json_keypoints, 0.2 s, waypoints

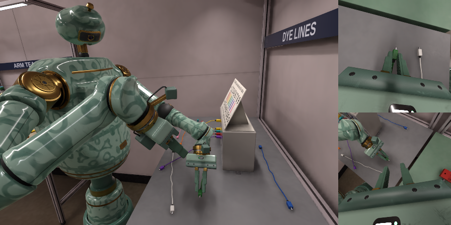R 440 -232 305, 44 44 -78, 71 -70 1, 30. L 481 -89 72, -1 -61 -79, -100 2 0, 13. Base. Camera 531 -639 528, -24 93 -28, 97 23 -8
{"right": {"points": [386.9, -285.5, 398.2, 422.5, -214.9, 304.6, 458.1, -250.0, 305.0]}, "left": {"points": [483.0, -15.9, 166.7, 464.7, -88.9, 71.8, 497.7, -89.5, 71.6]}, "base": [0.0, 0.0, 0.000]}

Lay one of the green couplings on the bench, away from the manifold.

{"right": {"points": [386.7, -285.2, 398.4, 422.3, -214.5, 304.8, 457.9, -249.6, 305.2]}, "left": {"points": [481.5, -36.7, 130.0, 467.7, -109.9, 35.3, 487.6, -111.0, 35.4]}, "base": [0.2, 0.0, 0.000]}
